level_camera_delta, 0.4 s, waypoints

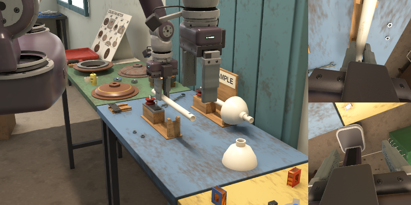R 83 235 712, 0 100 0, 27 0 -96, 94. L 19 426 1215, 0 100 0, -91 0 -41, 18. Camera 1368, -1 35 94, 100 2 0

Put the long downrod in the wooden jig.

R500500500 L500508502500500500482
